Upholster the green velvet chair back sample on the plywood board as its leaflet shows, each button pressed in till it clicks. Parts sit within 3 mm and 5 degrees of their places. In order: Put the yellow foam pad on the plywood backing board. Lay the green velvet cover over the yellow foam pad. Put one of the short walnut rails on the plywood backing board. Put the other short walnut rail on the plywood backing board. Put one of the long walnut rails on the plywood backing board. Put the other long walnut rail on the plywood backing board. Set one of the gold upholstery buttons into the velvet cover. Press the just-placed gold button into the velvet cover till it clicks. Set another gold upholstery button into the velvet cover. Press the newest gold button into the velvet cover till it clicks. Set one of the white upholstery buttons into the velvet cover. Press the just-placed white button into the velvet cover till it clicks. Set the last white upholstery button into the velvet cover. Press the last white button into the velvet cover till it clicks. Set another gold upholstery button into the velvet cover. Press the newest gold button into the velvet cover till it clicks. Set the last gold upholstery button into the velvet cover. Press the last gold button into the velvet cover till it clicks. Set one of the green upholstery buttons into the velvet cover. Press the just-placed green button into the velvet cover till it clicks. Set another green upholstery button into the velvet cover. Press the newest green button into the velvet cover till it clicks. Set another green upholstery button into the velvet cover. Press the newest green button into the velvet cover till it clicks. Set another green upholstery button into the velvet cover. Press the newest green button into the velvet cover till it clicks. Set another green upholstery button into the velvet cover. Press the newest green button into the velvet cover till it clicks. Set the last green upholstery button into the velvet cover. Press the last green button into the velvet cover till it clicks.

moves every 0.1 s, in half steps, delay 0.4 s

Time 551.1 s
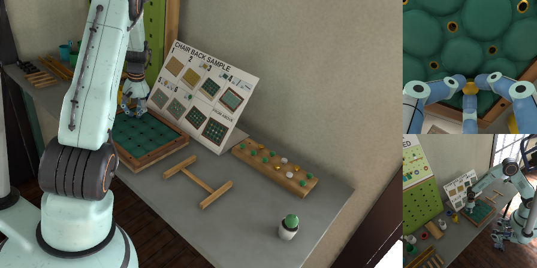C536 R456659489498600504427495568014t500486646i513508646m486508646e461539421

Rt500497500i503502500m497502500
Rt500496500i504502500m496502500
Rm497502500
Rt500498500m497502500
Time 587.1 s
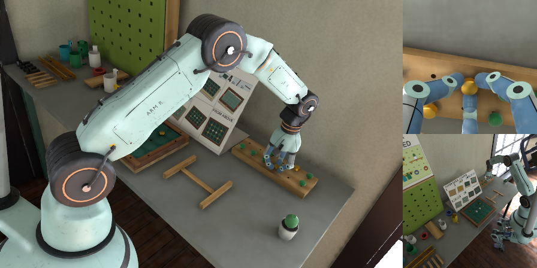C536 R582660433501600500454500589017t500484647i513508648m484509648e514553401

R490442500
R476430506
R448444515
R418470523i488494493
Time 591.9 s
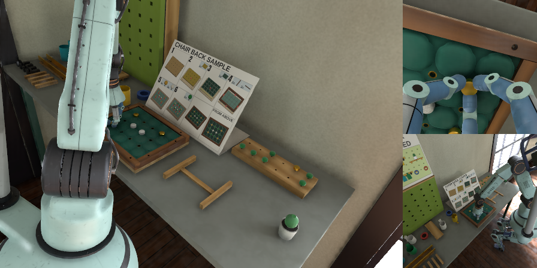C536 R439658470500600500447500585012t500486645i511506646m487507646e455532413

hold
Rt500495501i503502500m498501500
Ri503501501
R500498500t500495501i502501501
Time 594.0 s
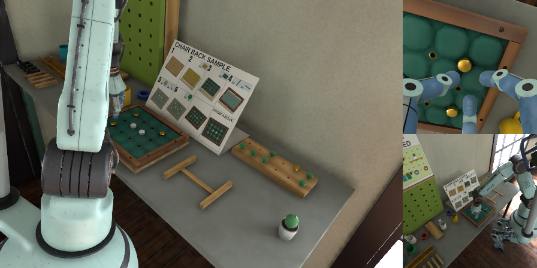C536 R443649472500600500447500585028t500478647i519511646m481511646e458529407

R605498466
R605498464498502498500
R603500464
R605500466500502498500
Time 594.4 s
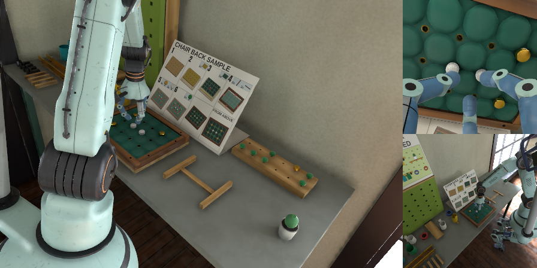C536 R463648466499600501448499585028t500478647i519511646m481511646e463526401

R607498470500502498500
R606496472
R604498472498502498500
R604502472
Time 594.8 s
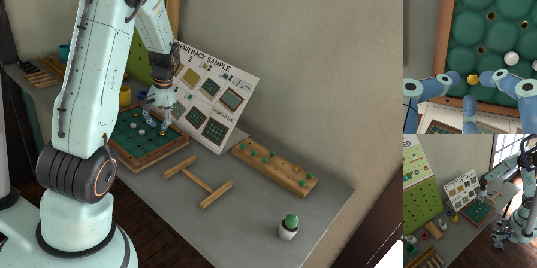C536 R488647457499600500449499586028t500478647i519511646m481511646e469525396

R604502474500502498500
R604502476
R606504478
R604504480498502498500
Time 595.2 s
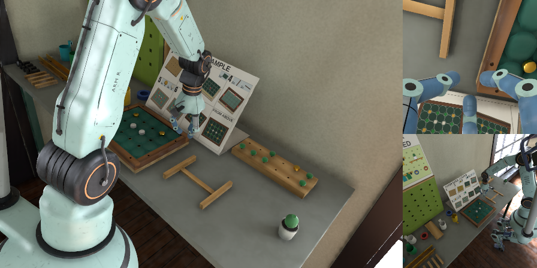C536 R511647450499600500450499587028t500478647i519511646m481511646e475527397

R602502482
R602502482500502498500
R606502484
R606502486500502498500
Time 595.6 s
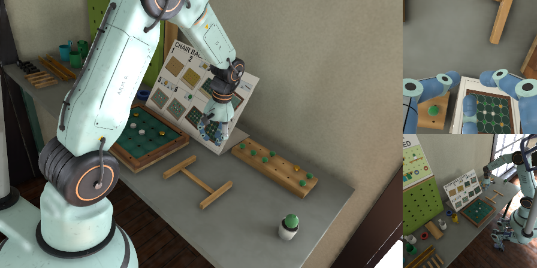C536 R534647445499600500451499587028t500478647i519511646m481511646e485532399

R604502486
R606502486500502498500
R606502486
R604504486500502498500
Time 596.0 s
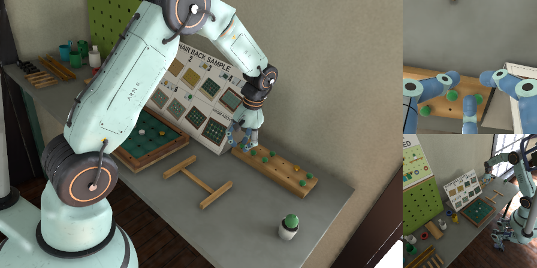C536 R557647441499600500452499588028t500478647i519511646m481511646e498539401

R604506486
R600512486
R572532487
R542550493500502498500
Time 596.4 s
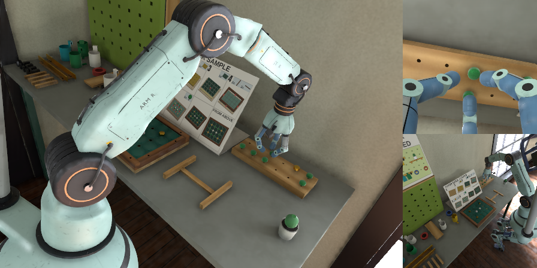C536 R580648438499600500453500588028t500478647i519511646m481511646e512551402

R516552498
R504544498
R500524500
R498508500
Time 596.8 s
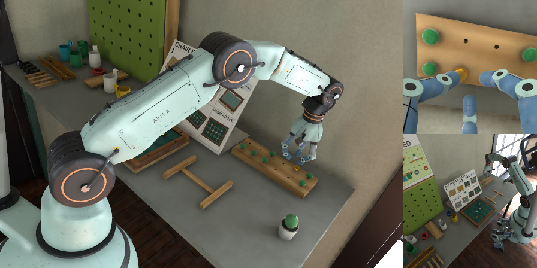C536 R599653435499600500454500589028t500478647i519511646m481511646e524565401

hold
R500500500
Rt500505500i496498500m504498500
hold
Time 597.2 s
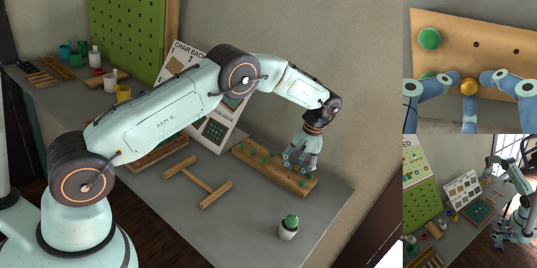C536 R600660434500600500454500589028t500478647i519511646m481511646e525568402

Rt500505500m504498500
Rt500505500i496498500m504498500
Rt500505500i496498500m504497500
Rt500500499i496498500m499500500
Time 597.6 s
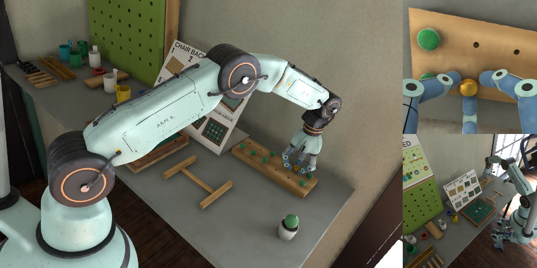C536 R600660434500600500454500589023t500481647i517510646m483510646e525568402

R500496500t500502499i499499500m502499499
R498474500t500507497i494496497m508495496
R496448500t500512495i489493493m515492492
R484432502m513492493
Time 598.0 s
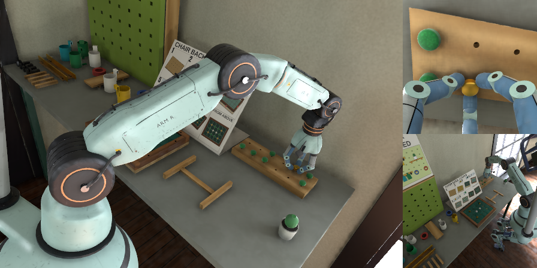C536 R600660434500600500454500589018t500484648i514509647m485509647e525568402

R466432503
R436454505500498502500
R408484506i490495495
R396500508500498500500i489494494m512491493
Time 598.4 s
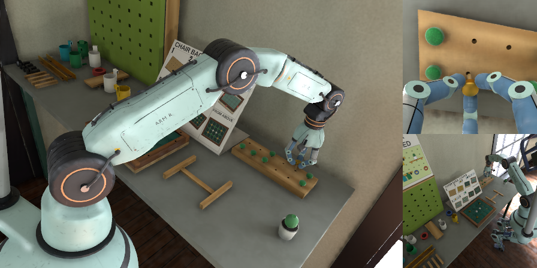C536 R598651434501600500454500589015t500485647i513507646m486509646e522562401

R396502508t500512494i487493493m514490492
R396500508500498502500t500513494i486492492m516490491
R398498508t500514493i485492491m517489490
R396496510498498502500
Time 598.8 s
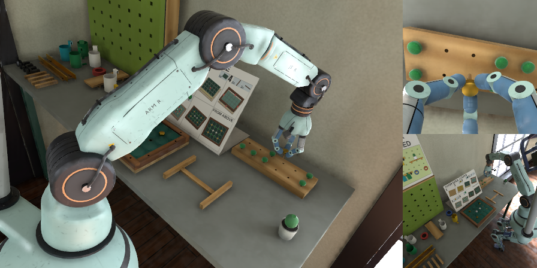C536 R581645436501600501453500588015t500485647i513508646m486509646e509547400

R396496508
R396498508500498502500
R398498506500496502500
R396498506
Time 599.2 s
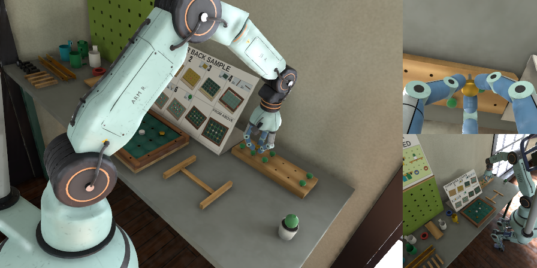C536 R558645438501600500452500588015t500486646i513508646m486509646e495536399

R396500506
R396502508500498502500
R398502510
R398500508500498502500
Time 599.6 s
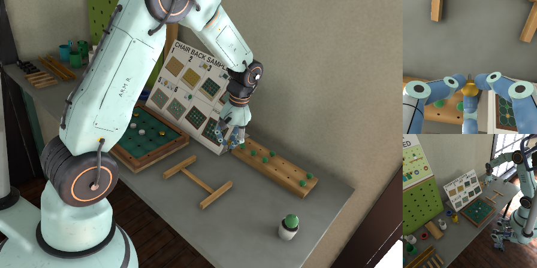C536 R535645439501600500450500587015t500486646i513508646m486509646e482529395

R398500506
R400500508500498502500
R400500510
R398500510500498502500
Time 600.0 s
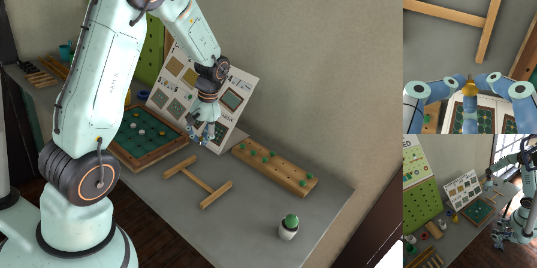C536 R512645441501600500449500586015t500486646i513507646m486509646e472524391

R396500508
R392500508500498502500
R398504510502498502500
R422522509502498502500
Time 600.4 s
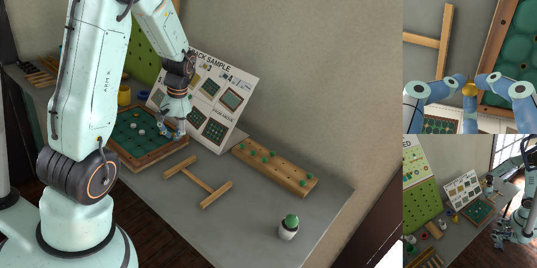C536 R490645443501600500448501586015t500486646i513507646m486509646e465521386

R454536505500498502500
R480526504
Rt500511495i487495493m514490492
Rt500510496i489496495m512491493
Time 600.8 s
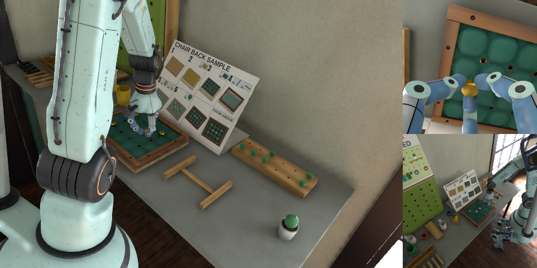C536 R469647445501600500447500585015t500486646i513507646m486509646e463521386

Rt500509496
R500502500i490496495
R500508498504500500500
R500516498506500500500
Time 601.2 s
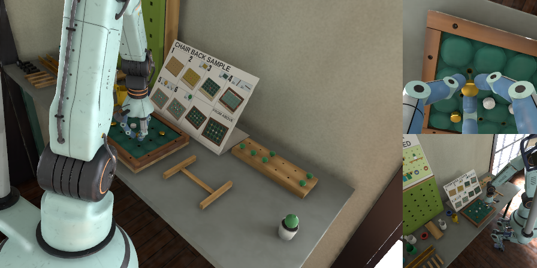C536 R466650445500600500447500585015t500485647i513508646m485508647e463522389

R500520500
R500526500502500500500
R502528500
R502528500
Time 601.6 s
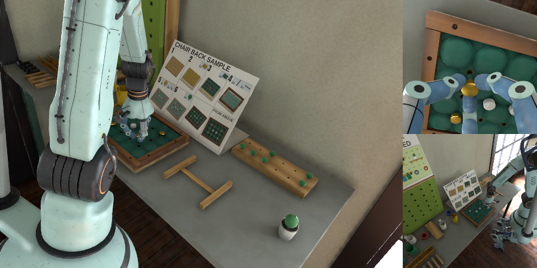C536 R466652445500600503447498585015t500485647i513508646m485508647e463522389

R500516500
hold
Ri489494494m514491492
Rt499511495i487493493m516491491
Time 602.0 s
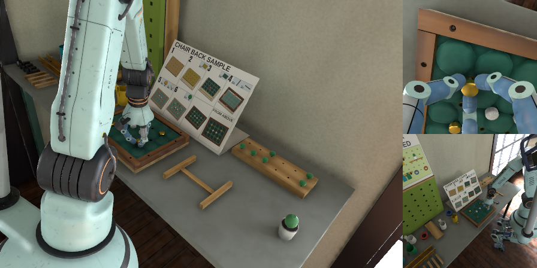C536 R467658445500600503447497584015t500485647i513508646m485508647e464524394

Rt500509496i490495494m513492493
Rt500503499i496498498m504497498
Rt500499500i501501500m499500500
R500502500t500496500i503502500m497501500
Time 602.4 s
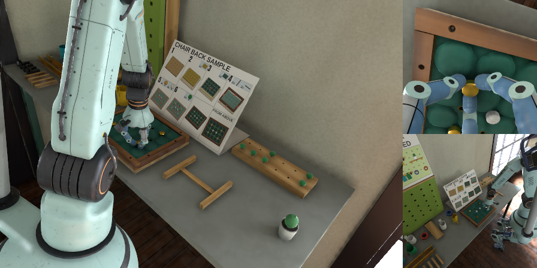C536 R467658445500600503447497584015t500486647i513508646m485509647e464524394

Rt500494500i504502500m496502500
Rt500491500i506503500m495502499
Rt500491501i507503502
Rt500491501i508503502m496502500
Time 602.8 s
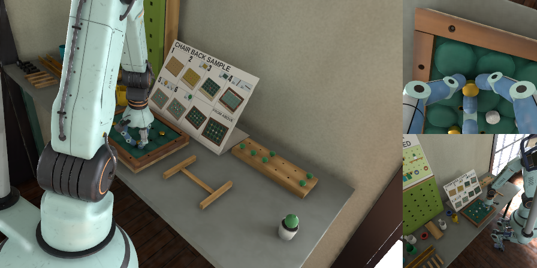C536 R467658445500600503447497584018t500485646i514509646m483510647e464524394

R498500500t500492502i508503502
R498488502t500495502i505502502m501500501
R494478508498500500500t500502500i497498499m505498498
R488484520496500500500t500512496i485492494m513493494
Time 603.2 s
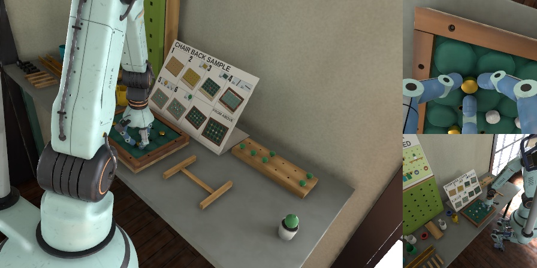C536 R467658445500600504447497584025t500481645i516510645m480511646e464524394

R486498528494500500500t500519492i477487488m520488489
R490512520t500501500i499500500m501499500
R494516508t500491504i510506505m492505505
R498510500
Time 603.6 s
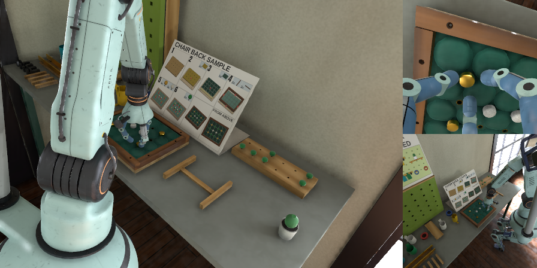C536 R465655447500600502446498584022t500480645i516509645m483510644e463523393

hold
R502504498t500490504m497502501
Rt500488505
Rt500487505
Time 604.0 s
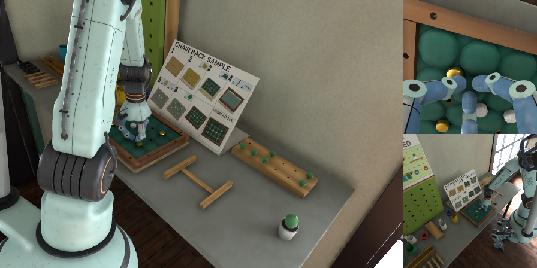C536 R464657450500600500447500585018t500486643i516509645m484509645e463525398

R502508496t500486505
R504510496t500484506
Rt500483506
R502510496t500481507
Rt500480507
Rt500479507
R504506494t500477507
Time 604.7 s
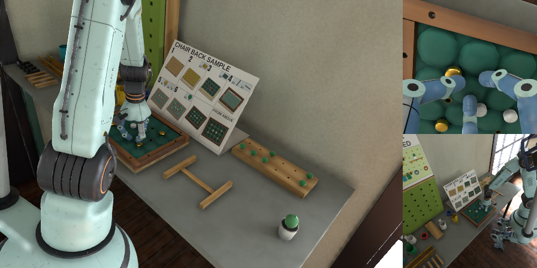C536 R464657450500600500447500585023t500485643i519511646m481511646e463525398

R506480492t500476507
R514452490t500475507
R542452485502498502500t500493502
R574468479502494504500t500512497
R596486476502492504500t500516496
R600496474502492502500t500513496
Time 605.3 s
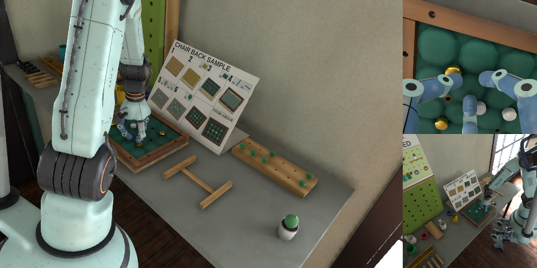C536 R464655450500600500447500584032t500472648i519511646m481511646e463524396

R600502472502492502500t500506498
R602502472502492502500
R604502472504492502500
R602502472504492502500
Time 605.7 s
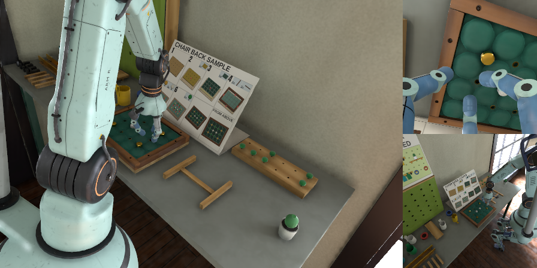C536 R481648445497600502443497582030t500474648i519511646m481511646e465521387

R602502474502492500500
R604500480502492500500
R604498488502492502500
R608498496502492502500
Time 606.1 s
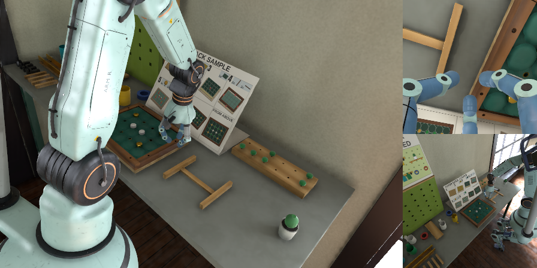C536 R503648439494600505438492578028t500477646i519511646m481511646e471523389

R606498508502492502500
R600498524502492502500
R591500546502492502500
R579502565502494502500
